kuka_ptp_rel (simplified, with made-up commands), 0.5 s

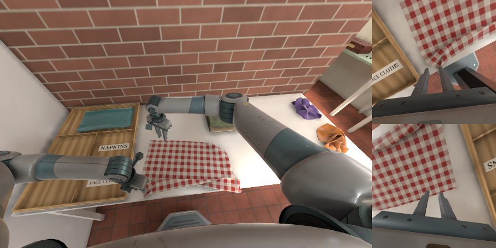R joints 70 3 -94 74 72 -80 -71, 599 81 895, -1 0 -100, 58 82 -1, 32. L joints 56 46 -101 138 47 -85 75, 323 194 878, 0 0 -100, -36 -93 0, 32. Torso joints 857. Base. Head -7 51. Camera 132 -7 1577, 63 -7 -78, -11 -99 0

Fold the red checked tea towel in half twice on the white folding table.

R: PTP_REL {A1 -0.35, A2 -11.40, A3 -0.09, A4 -19.76, A5 2.25, A6 2.16, A7 -26.56}
L: PTP_REL {A1 -1.92, A2 -0.08, A3 2.01, A4 0.37, A5 -0.76, A6 -1.89, A7 8.41}
